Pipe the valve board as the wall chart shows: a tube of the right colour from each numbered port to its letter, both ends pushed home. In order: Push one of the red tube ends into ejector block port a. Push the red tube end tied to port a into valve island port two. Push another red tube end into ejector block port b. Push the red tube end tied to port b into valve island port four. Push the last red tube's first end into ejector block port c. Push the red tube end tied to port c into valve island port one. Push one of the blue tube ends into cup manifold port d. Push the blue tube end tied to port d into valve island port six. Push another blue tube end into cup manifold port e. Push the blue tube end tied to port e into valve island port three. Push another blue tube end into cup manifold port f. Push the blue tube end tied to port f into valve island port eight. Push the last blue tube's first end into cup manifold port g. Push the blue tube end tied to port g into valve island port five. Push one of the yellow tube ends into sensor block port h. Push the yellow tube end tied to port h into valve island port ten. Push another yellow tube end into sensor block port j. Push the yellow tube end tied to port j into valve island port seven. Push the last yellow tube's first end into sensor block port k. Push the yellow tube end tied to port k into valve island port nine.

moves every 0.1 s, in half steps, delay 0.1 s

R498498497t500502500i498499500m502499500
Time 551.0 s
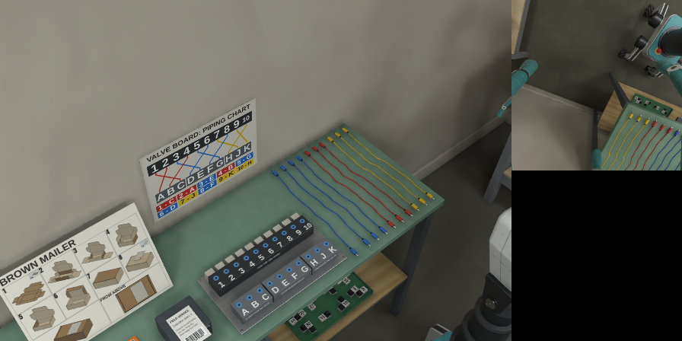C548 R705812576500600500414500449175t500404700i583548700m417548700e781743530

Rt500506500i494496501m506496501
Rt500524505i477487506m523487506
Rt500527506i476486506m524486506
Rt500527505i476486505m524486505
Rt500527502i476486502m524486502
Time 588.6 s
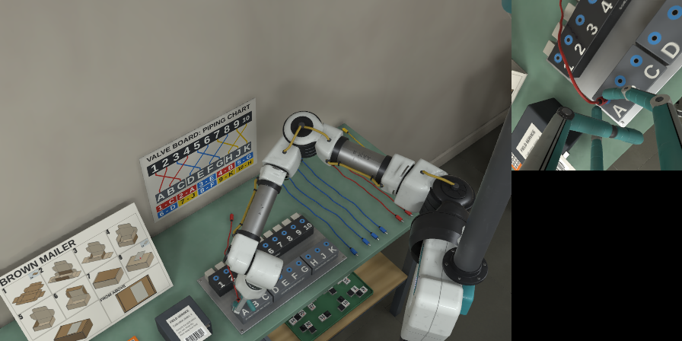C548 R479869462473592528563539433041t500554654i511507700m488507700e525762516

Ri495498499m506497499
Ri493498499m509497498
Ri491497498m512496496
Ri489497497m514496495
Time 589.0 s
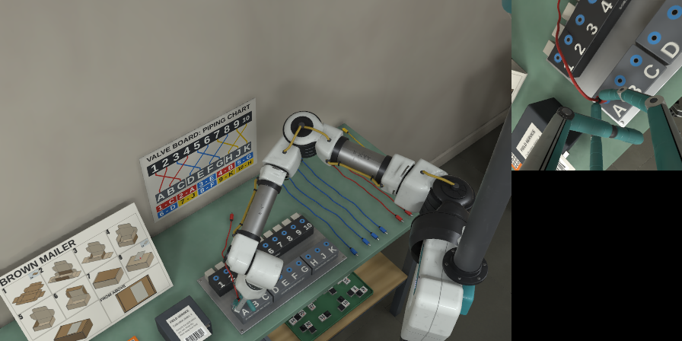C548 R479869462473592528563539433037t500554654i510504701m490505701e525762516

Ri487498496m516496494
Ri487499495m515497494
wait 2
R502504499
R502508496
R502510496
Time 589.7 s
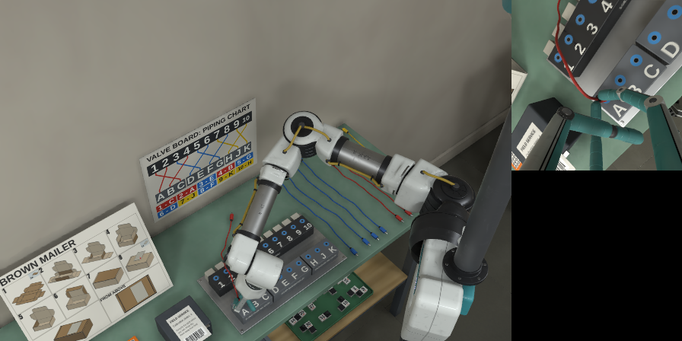C548 R479869462473592528563539433035t500554654i509503700m492503699e525762516

R502510496
R502512496i497504500m500505502
R503512498i495508501m500509503
R503514498i493511501m501512504
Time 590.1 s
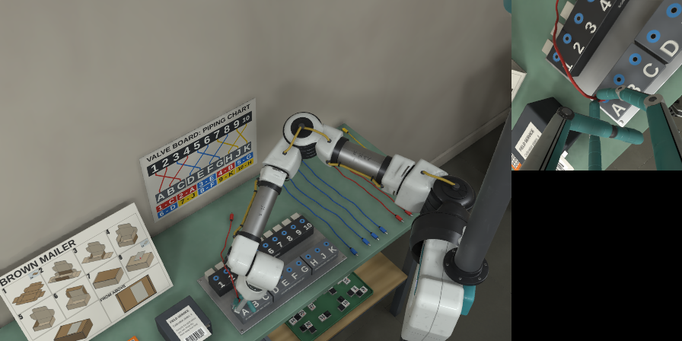C548 R479870462473592528563539433034t500554654i509501699m492501699e525763516

R502514496i492514502m503514503
R499512496i493512501m506504500
Ri499500500m505493497
R502504496i503492499m502490497
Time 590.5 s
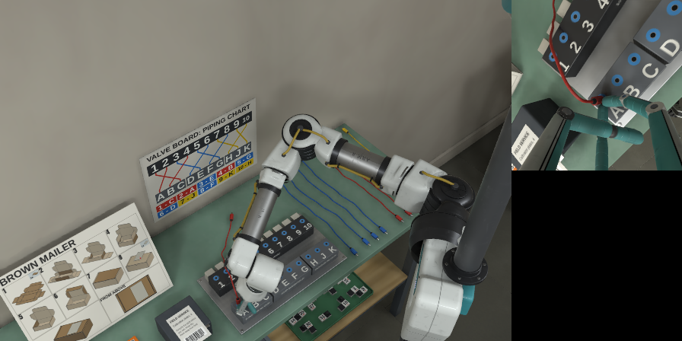C548 R479872462474592528563539433044t500554654i503515701m492516703e525764516

R502504496i504490498m500491497
Ri503492499m499488497
Ri504489498m499485496
R498492501i503488498m500484496
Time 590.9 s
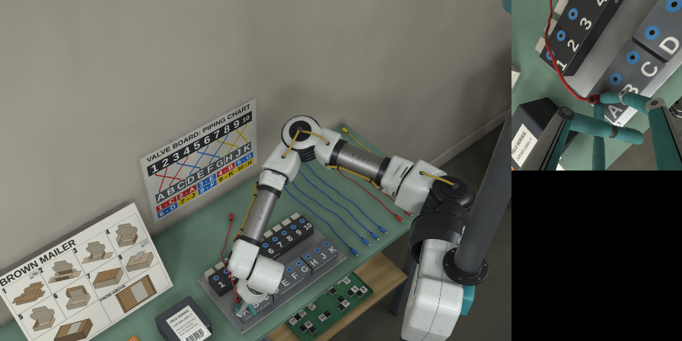C548 R480873461474592528563538433036t500554654i508507700m491505700e525765515

R498486501i501488497m504490496
R498484501i496495498m508501499
Ri492504500m510514502
Ri488514501m506517504
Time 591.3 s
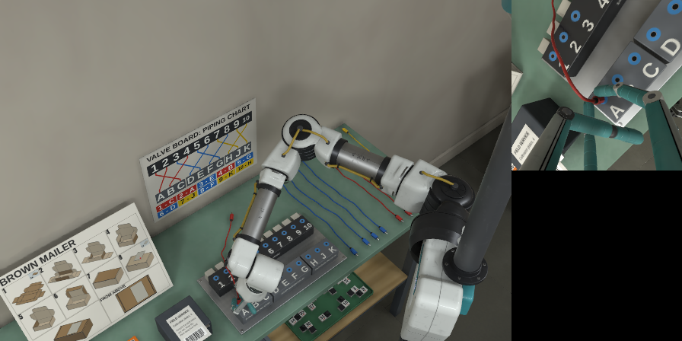C548 R479872462473592528563539433038t500554654i511495698m492493696e525764516

hold
Ri501503500m496500500
hold
Ri513504500m488501499
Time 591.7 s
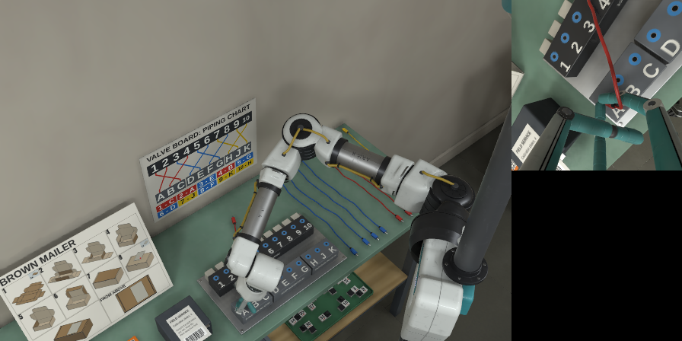C548 R479871462473592528563539433035t500554654i505506700m494509701e525764516

Rm490504500
Rm492504500
Ri506503500
Ri502501500
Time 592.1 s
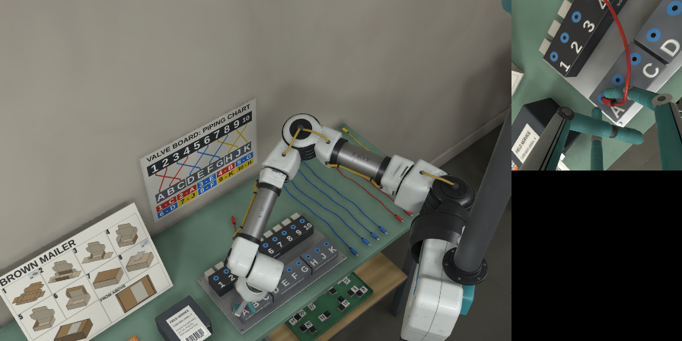C548 R479872462473592528563539433048t500554654i517510700m484509700e525764516

Ri499500500
hold
hold
hold
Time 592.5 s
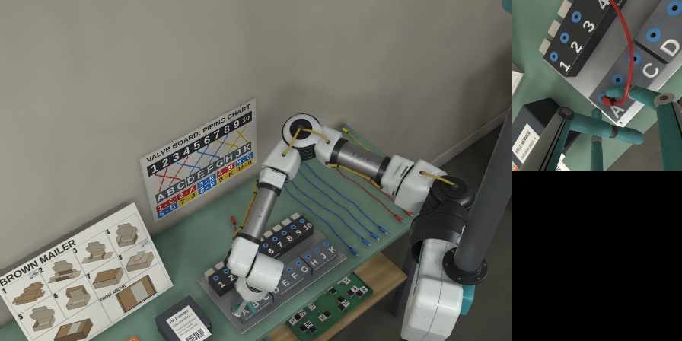C548 R479872462473592528563539433050t500554654i518510700m483510700e525764516

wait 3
R501498497
hold
hold
R502498496501492494500
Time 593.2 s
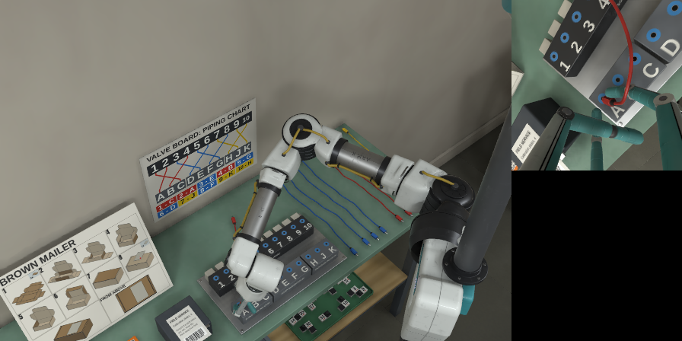C548 R479872462473592528563539433050t500554654i518510700m483510700e525764516

R503500493501482487500
R503500493502474482500
R504502492502472482500
R504502492502470482500
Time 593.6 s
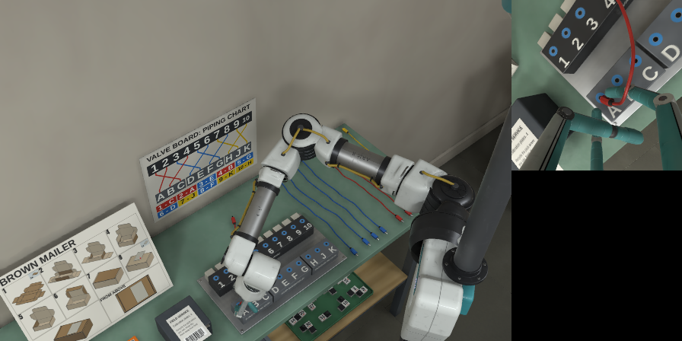C548 R480872461477594526572534440049t500554654i518510700m483510700e525764516

R504502492501472483500i499500499e501494502
R504500495e502496503
hold
hold
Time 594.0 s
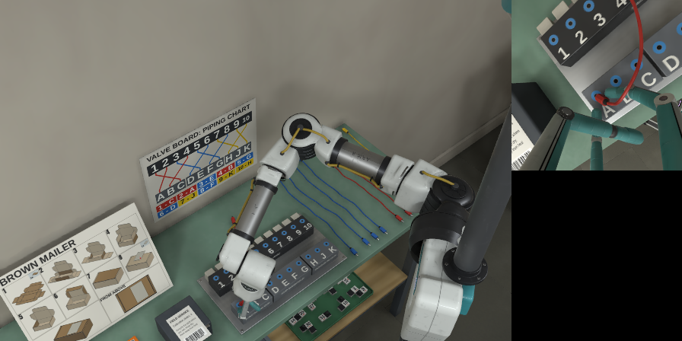C548 R481873460482595524583528451049t500554654i517510699m483510700e525763516

R501498497500498500500i500500501
hold
hold
hold
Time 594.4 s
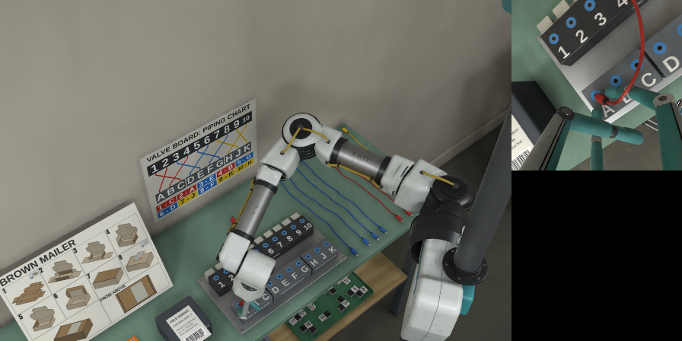C548 R481873460482595524583528452049t500554654i517510700m483510700e525763516

Ri495497500m505497501
hold
Ri494497500m505497500
Ri494496499m506496499
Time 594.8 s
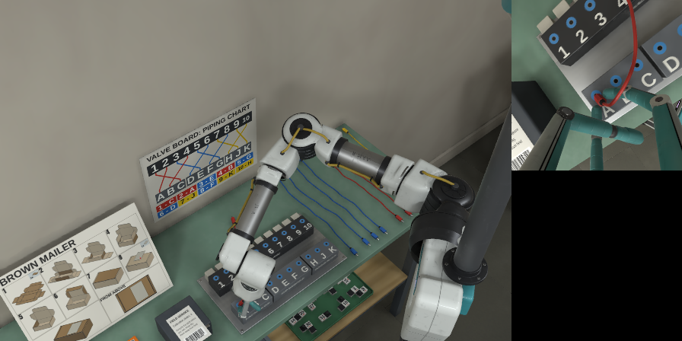C548 R481873460482595524583528452042t500554654i513508700m487507700e525763516

Ri494496499m505497499
Ri494496499
Ri495498500
Ri499500500
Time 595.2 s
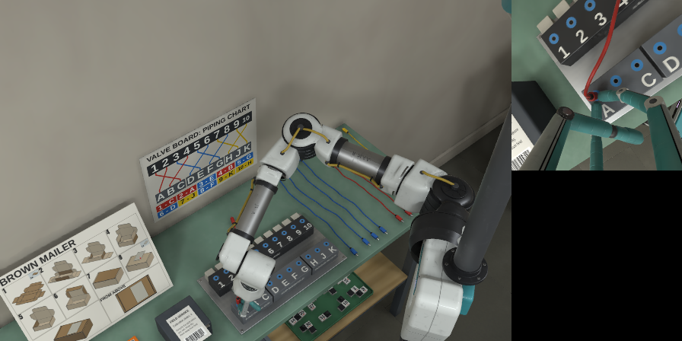C548 R481873460482595524583528452033t500554654i506503699m492504699e525763516

Ri501501500
hold
hold
hold
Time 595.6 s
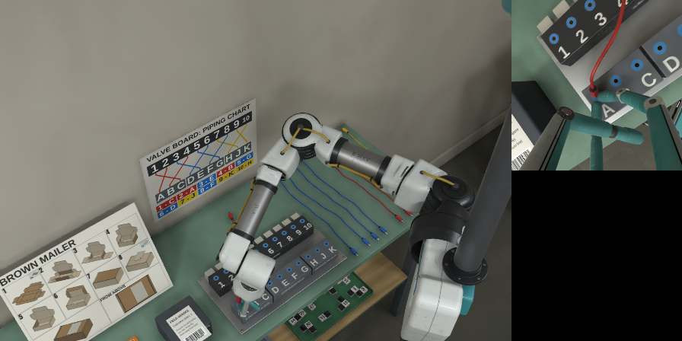C548 R481873460482595524583528452034t500554654i507504699m492504699e525763516

hold
hold
hold
hold
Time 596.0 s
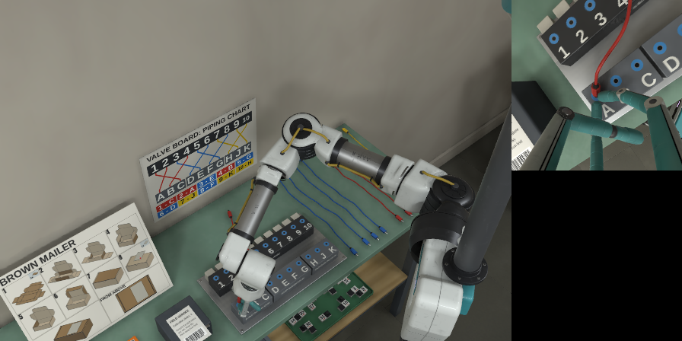C548 R481873460482595524583528452034t500554654i507504699m492504699e525763516

hold
hold
hold
Ri505503500m495503500
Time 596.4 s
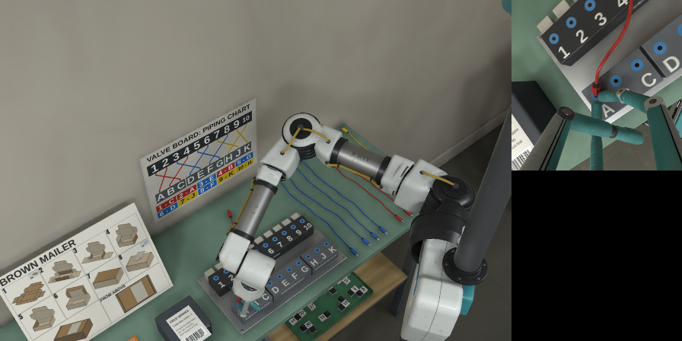C548 R481873460482595524583528452034t500554654i507504699m492504699e525763516

hold
Ri505503500m495503500
Ri506503500m494504500
Ri505503500
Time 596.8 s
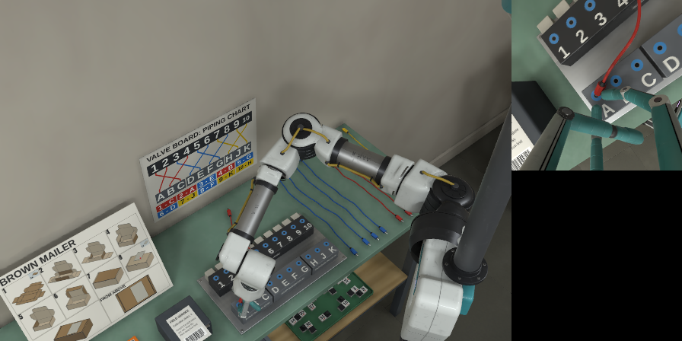C548 R481873460482595524583528452044t500554654i513508699m486508699e525763516

hold
hold
hold
hold
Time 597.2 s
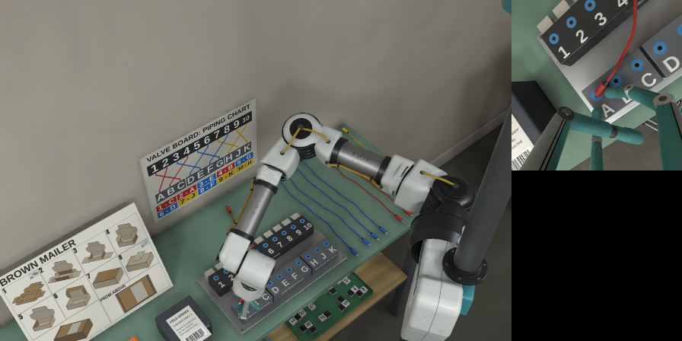C548 R481873460482595524583528452049t500554654i517510699m483510699e525763516

hold
hold
hold
R505482497497508499500
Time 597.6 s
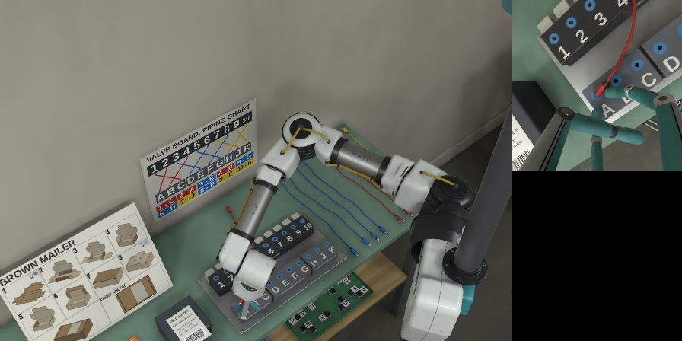C548 R481873460482595524583528452049t500554654i517510699m483510699e525763516

R508468497492516498500
R507462503483532499500
R507470510473546499500
R507480517463560498500
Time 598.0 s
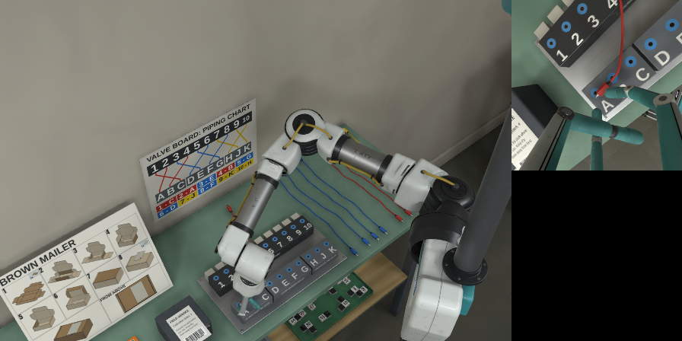C548 R482868460486597518575523438049t500554654i517510699m483510699e528762521

R505486523457568500500
R507490524454574499500e577530583
R507492524454576499500e577530576
R507494522453576498500
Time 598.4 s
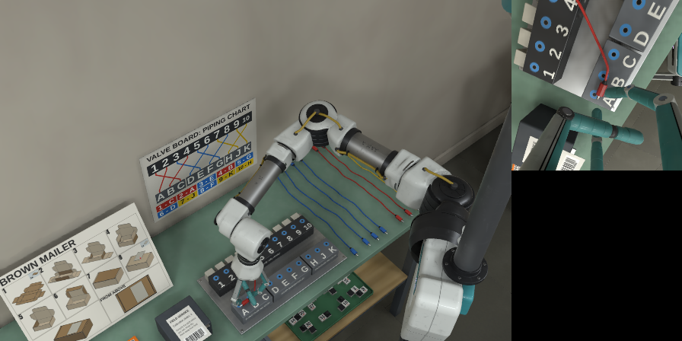C548 R483866463489599500547505412049t500554654i517510699m483510699e537766531

R509498521453574498500
R508498519454574499500
R508500516456574498500
R508504512456572498500
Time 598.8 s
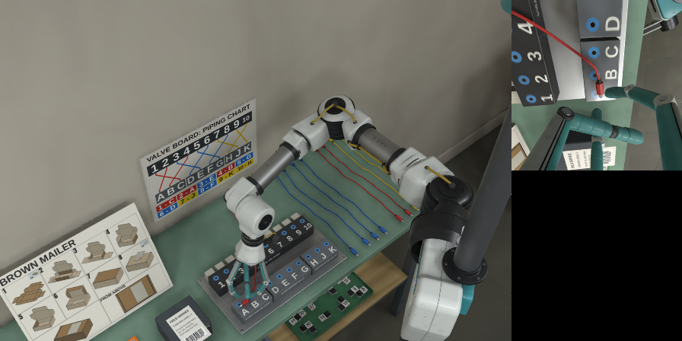C548 R484866465486597479505479402049t500554654i517510699m483510699e550772542

R506506508458570499500
R506508506461564499500
R506508501466556499500e564524527
R506508498471546500500
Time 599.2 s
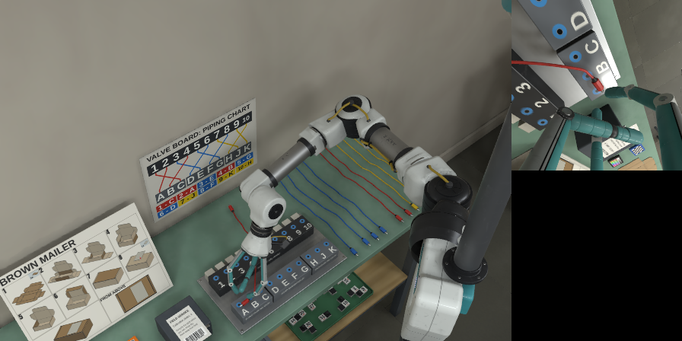C548 R484867466475590464467457416049t500554654i517510699m483510699e564778550

R504506499476540499500
R504506499481532501500
R503502498486524500500
R503500498491514501500
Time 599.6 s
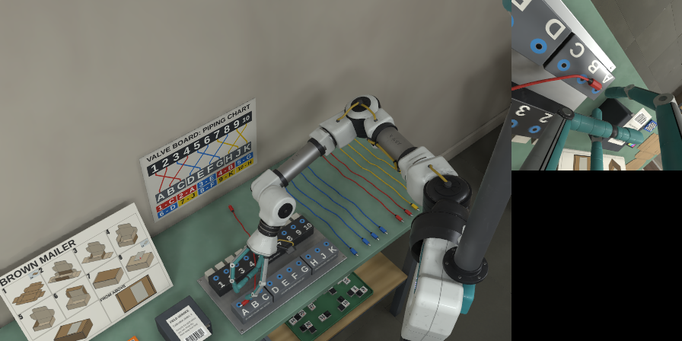C548 R484868466465584458448446434049t500554654i517510699m483510699e572781553

R502500496
hold
R501498497
R501498497500500500500
hold
R503500498495502503500
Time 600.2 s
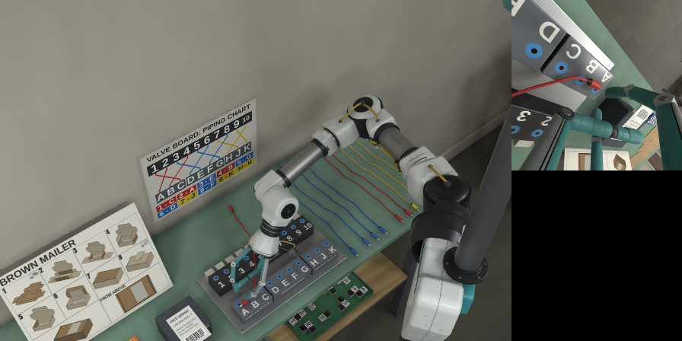C548 R484868466464583457447444436049t500554654i517510699m483510699e573782553

R505502497489504509500
R509506496481506518500
R513510494473508525500
R514512493469510530500
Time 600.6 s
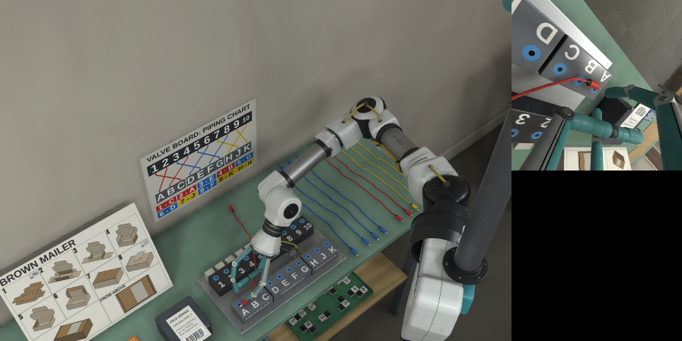C548 R484869466460579454448439440049t500554654i517510699m483510699e577783554

R514512493468512531500
R512510492469512530500
R508510494473510528500
R507510496478508524500
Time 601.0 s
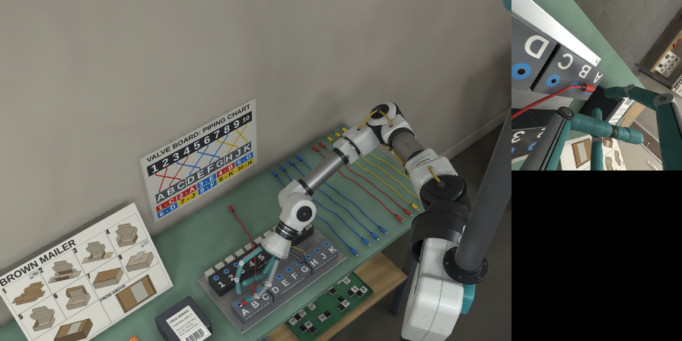C548 R485870464445562444457421456049t500554654i517510699m483510699e590792556

R507508496483508518500
R505504497488506515500
R502500496494504509500
hold
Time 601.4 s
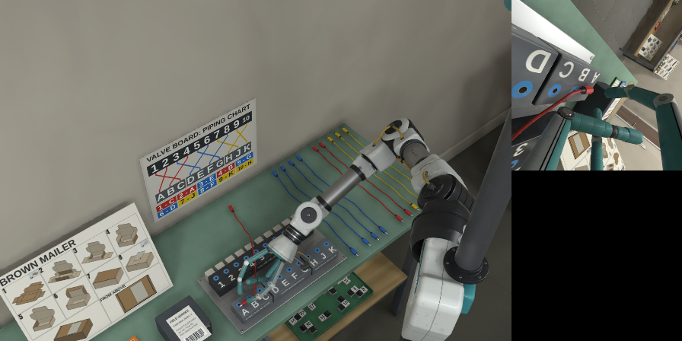C548 R486871464437549440464413467049t500554654i517510699m483510699e602805552

hold
R501496494
hold
hold
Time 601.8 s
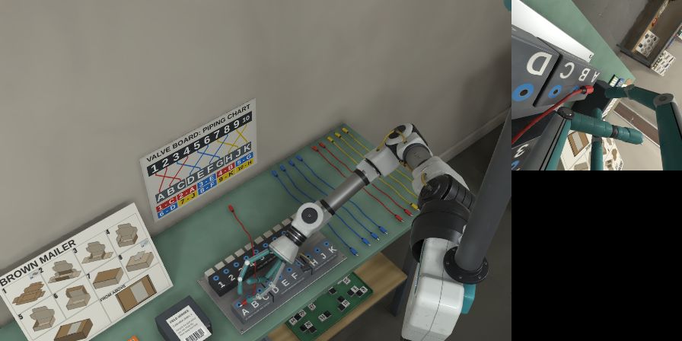C548 R485871464435547440466412468049t500554654i517510699m483510699e604808551

hold
R499496496
hold
hold
R501496494
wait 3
R499504496500502500500
R501512497
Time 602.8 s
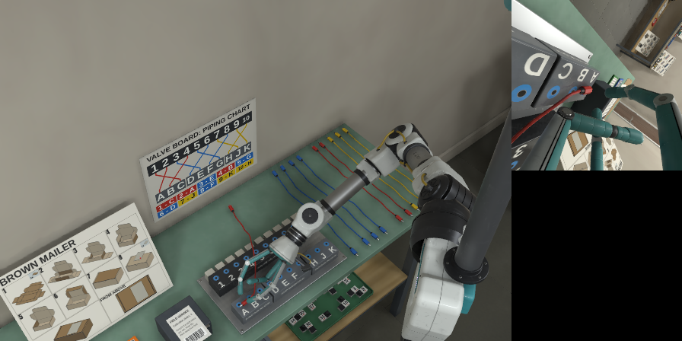C548 R486870464435547440466412468049t500554654i517510699m483510699e604808551

R502522496500504500500
R502526496
R499526496
R499524496502502499500
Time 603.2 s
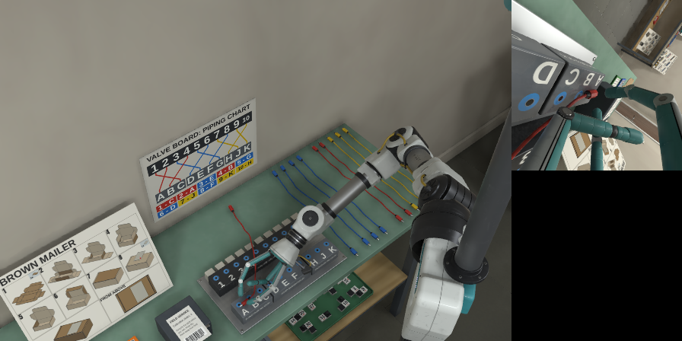C548 R486874464434547441465412469049t500554654i517510699m483510699e605810550

R501518497
R501512497
hold
hold
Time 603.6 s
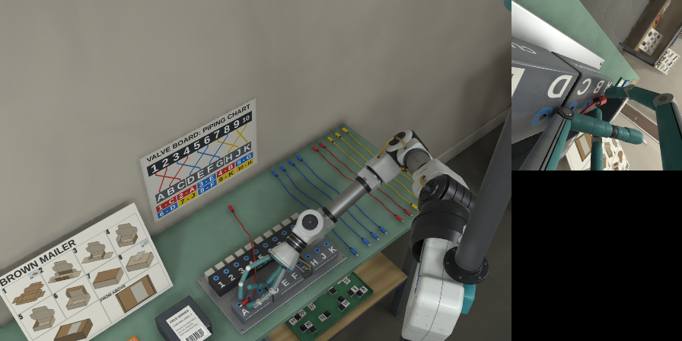C548 R486878464434547441464412469049t500554654i517510699m483510699e605813549

Rt500499501
Rt500497501
Rt500496502
Rt500496503
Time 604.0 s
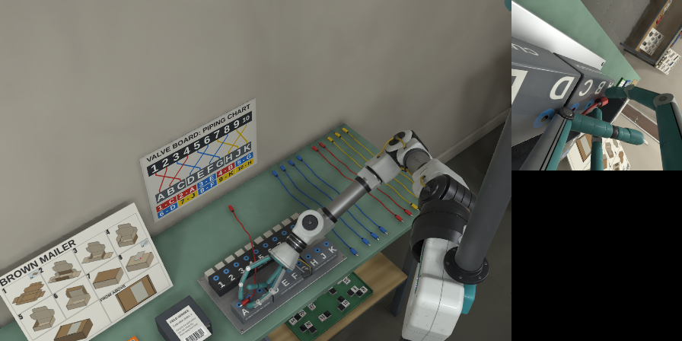C548 R486878464434548442464412469049t500554653i517510699m483510699e605812549

Rt500496504i496497501m504497501
Rt500497504
Ri495497501m505497501
Rt500498502i493496499m507496499
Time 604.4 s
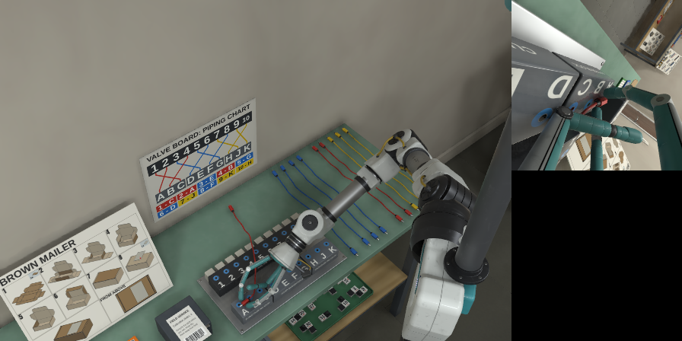C548 R485878464434548442464412468044t500552655i514508700m485508700e604812550

Rt500499501
Rt500500499i494497499m506497499
Rt500501498i492495498m508496498
Rt500502497i491495497m509496497
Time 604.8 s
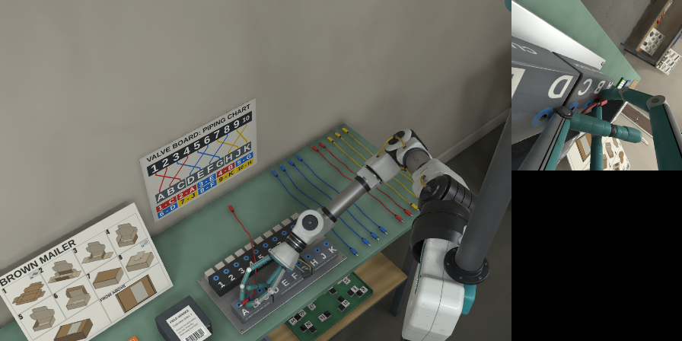C548 R485878464434548442464412468039t500552655i511506701m488506701e604812549

Rt500502498i490495496m510495496
Rm510495496
Rt500500501i490495496
hold
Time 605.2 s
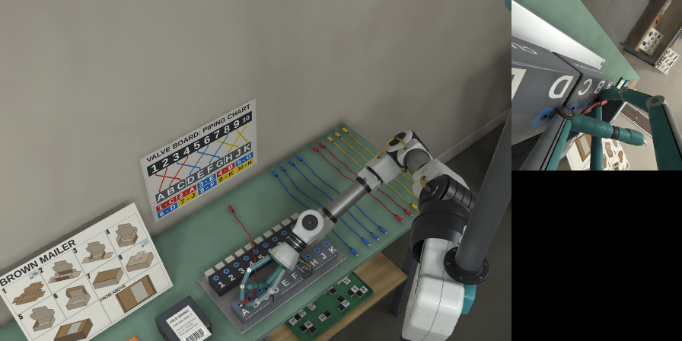C548 R485878464434547442465412469040t500555652i511506701m489506700e605813549

R501502497500500500500
hold
hold
hold
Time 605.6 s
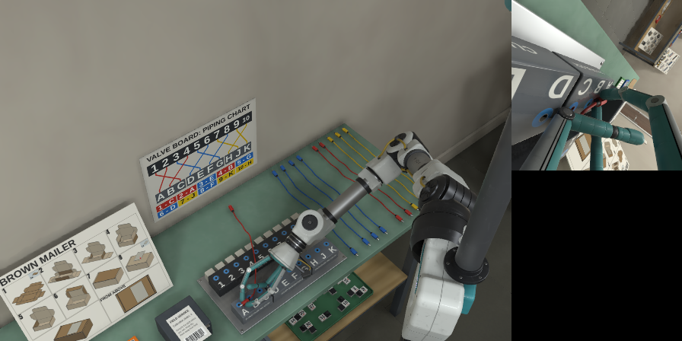C548 R485878464434547441465412469039t500554653i511506700m489506700e606814549

R501478494503498498500
R500458493505498497500
R497450488510496493500
R496462491513496491500
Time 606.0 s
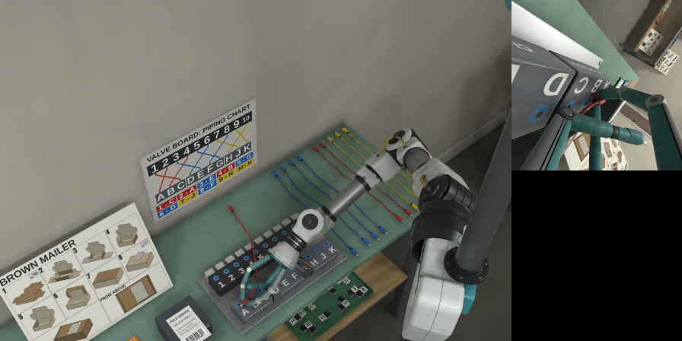C548 R485875464435548441465412468038t500554654i511503700m489503700e603810551

R496474486516494492500
R496482491517494489500e423402518
R497482488517492489500e422402509
R496484491517494489500
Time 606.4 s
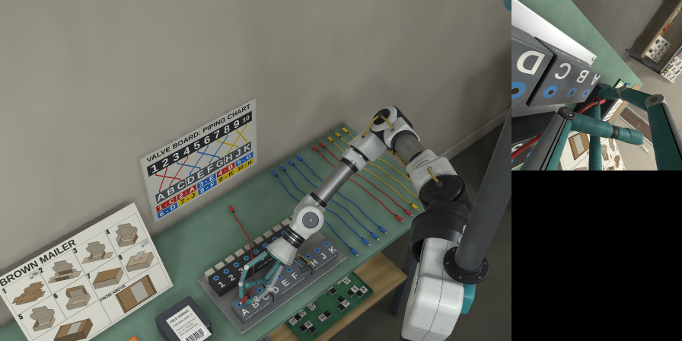C548 R485871462438555444462416460038t500554654i511503700m489503700e590792556

R496482491522492486500
R493476486534488480500e420414484
R487472480549484472500e416438474
R480468473561482465500e393450458
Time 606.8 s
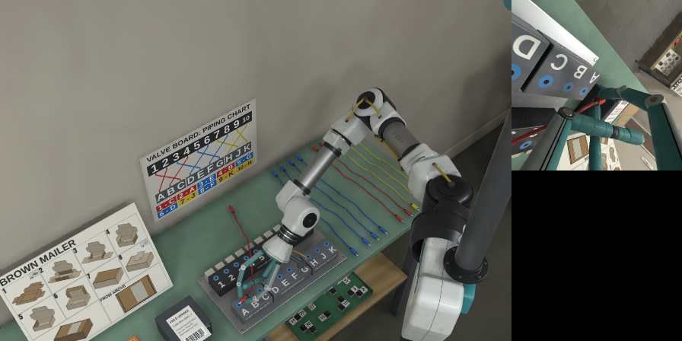C548 R484869462445565448459425449038t500554654i511503700m489503700e576775555

R477468469567478460500e367446437
R475468466571476458500
R477470462573474459500
R480474463573476459500
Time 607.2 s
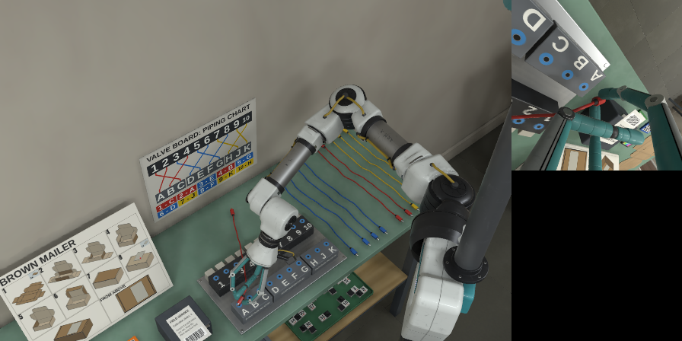C548 R481866459470592475455463419038t500554654i511503700m489503700e548763540

R480478463573476459500
R481482467571476458500
R483488471566478461500
R486494476559480466500
